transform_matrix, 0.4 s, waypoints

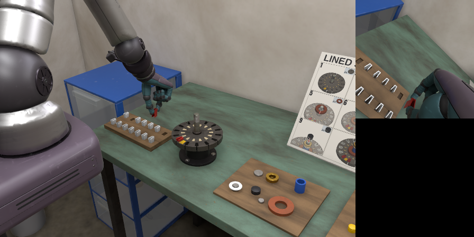R 491 138 124, -12 -2 -99, 99 9 -12, 4, tips 15 33 124, 16 61 125, 7 44 65, -10 41 57, -21 41 53. Base. Camera -128 -538 592, 64 60 -48, 66 -75 -6
matrix: -0.093 0.988 -0.121 0.491 0.996 0.091 -0.021 0.138 -0.010 -0.122 -0.992 0.124; gripper: 0.004; thumb: 0.015 0.033 0.124; index: 0.016 0.061 0.125; middle: 0.007 0.044 0.065; ring: -0.010 0.041 0.057; little: -0.021 0.041 0.053
base: 0.000 0.000 0.000

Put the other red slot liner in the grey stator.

matrix: -0.165 0.964 -0.207 0.466 0.986 0.160 -0.045 0.027 -0.010 -0.212 -0.977 0.127; gripper: 0.000; thumb: 0.017 0.047 0.120; index: 0.017 0.049 0.121; middle: 0.007 0.045 0.063; little: -0.021 0.042 0.051
base: 0.001 0.000 0.000
